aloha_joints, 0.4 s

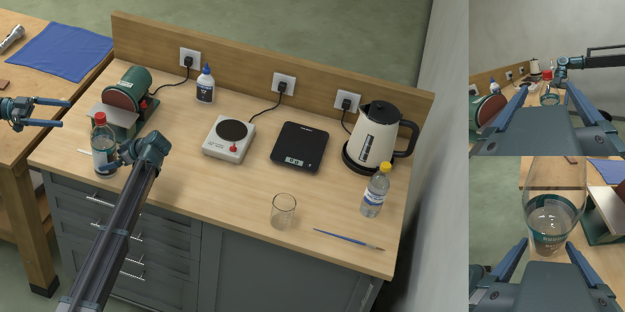R joints -7 187 220 46 -77 -78, 884 106 73, 13 73 -67, 98 -17 0, 80. L joints 22 184 218 91 -96 -90, 860 241 236, 27 -96 1, -96 -27 0, 80. Torso joints 646. Camera -232 -585 1397, 69 18 -71, 33 -94 8
[0.383, 0.184, 0.218, 1.582, -1.683, -1.574, 1.00, -0.126, 0.187, 0.220, 0.811, -1.348, -1.366, 1.00, 0.646]

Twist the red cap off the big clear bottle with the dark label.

[0.383, 0.184, 0.218, 1.581, -1.683, -1.575, 1.00, -0.160, 0.192, 0.224, 0.807, -1.323, -1.344, 1.00, 0.646]
